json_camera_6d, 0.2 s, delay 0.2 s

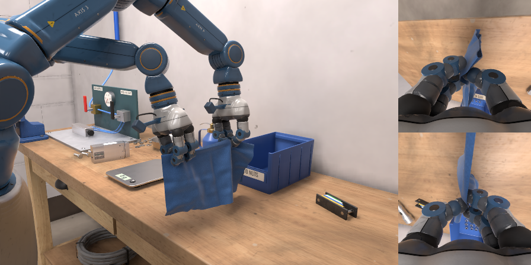R 88 21 853, 9 99 6, -67 1 74, 0, tips 0 -8 110, 16 8 113, -16 8 113. L -45 53 736, 26 96 10, -66 10 75, 0, tips 0 7 111, 17 -6 114, -17 -7 114. Camera 385, 0 -97 -23
{"right": {"position": [0.088, 0.021, 0.853], "rotation": [-0.739, 0.105, -0.665, -0.668, 0.011, 0.744], "gripper": 0.000, "thumb": [0.000, -0.008, 0.110], "index": [0.016, 0.008, 0.113], "middle": [-0.016, 0.008, 0.113]}, "left": {"position": [-0.045, 0.053, 0.736], "rotation": [-0.709, 0.259, -0.656, -0.657, 0.095, 0.748], "gripper": 0.000, "thumb": [0.000, 0.007, 0.111], "index": [0.017, -0.006, 0.114], "middle": [-0.017, -0.007, 0.114]}}

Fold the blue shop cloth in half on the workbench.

{"right": {"position": [0.097, 0.031, 0.876], "rotation": [-0.740, 0.114, -0.663, -0.664, 0.036, 0.747], "gripper": 0.000, "thumb": [0.000, -0.005, 0.108], "index": [0.015, 0.005, 0.111], "middle": [-0.015, 0.005, 0.112]}, "left": {"position": [-0.036, 0.067, 0.756], "rotation": [-0.713, 0.257, -0.652, -0.649, 0.111, 0.753], "gripper": 0.000, "thumb": [0.000, 0.002, 0.108], "index": [0.015, -0.001, 0.110], "middle": [-0.015, -0.002, 0.111]}}
